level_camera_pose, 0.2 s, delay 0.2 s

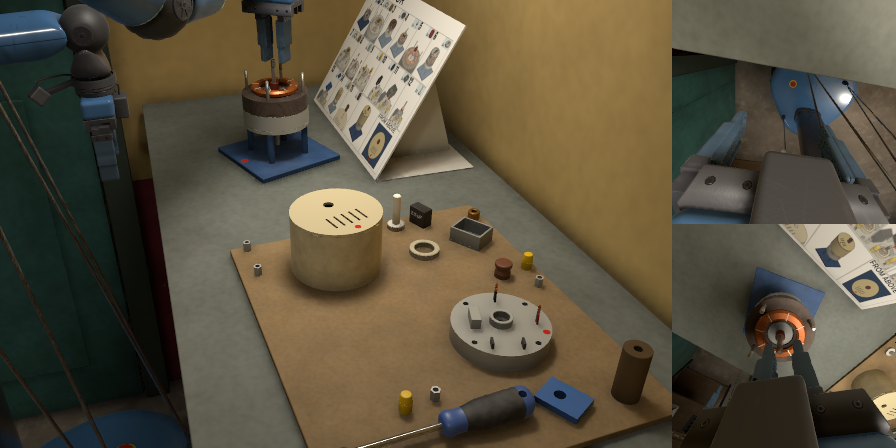R -109 356 1184, 0 100 0, 91 0 -41, 24. L -393 501 1060, 0 100 0, 27 0 -96, 94. Base. Camera 1406, 0 51 86, 100 1 0
R473589546500600500591500459024 L402625515500600500527500404094 B500500500

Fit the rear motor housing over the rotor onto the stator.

R493583532500600500581500441044
